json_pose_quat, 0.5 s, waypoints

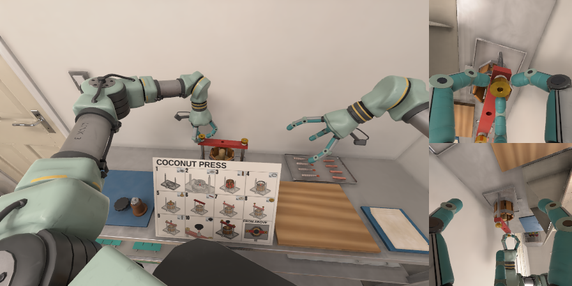R 629 -64 284, 0 56 -83, -86 42 28, 130, tips 0 -73 147, 63 36 147, -63 36 147. L 580 332 198, 0 -1 -100, 44 90 0, 37, tips 0 27 132, 23 -13 133, -23 -13 132. Base. Head 26 40. Camera 105 38 640, 69 33 -65, 44 -90 0
{"right": {"position": [0.629, -0.064, 0.284], "rotation": [0.145, -0.477, 0.829, 0.254], "gripper": 0.130, "thumb": [0.000, -0.073, 0.147], "index": [0.063, 0.036, 0.147], "middle": [-0.063, 0.036, 0.147]}, "left": {"position": [0.580, 0.332, 0.198], "rotation": [0.003, 0.228, 0.974, -0.002], "gripper": 0.037, "thumb": [0.000, 0.027, 0.132], "index": [0.023, -0.013, 0.133], "middle": [-0.023, -0.013, 0.132]}, "base": [0.000, 0.000, 0.000], "head": [0.451, 0.700]}

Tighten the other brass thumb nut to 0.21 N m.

{"right": {"gripper": 0.129, "thumb": [0.000, -0.073, 0.146], "middle": [-0.063, 0.037, 0.147]}, "left": {"position": [0.580, 0.333, 0.197], "rotation": [0.002, -0.406, 0.914, 0.000], "thumb": [0.000, 0.026, 0.132]}}
